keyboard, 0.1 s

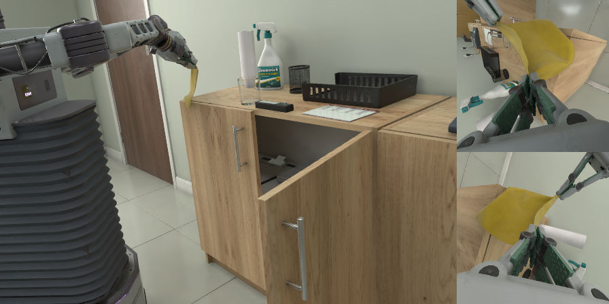R -169 138 1558, 41 58 71, 46 -80 39, 2. L -176 144 1737, 59 68 -44, -67 71 20, 2. Camera 1091, -3 31 95, 99 11 0

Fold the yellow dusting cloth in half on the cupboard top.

R> d9 f12 l2 x2 L> d9 f11 l3 z2
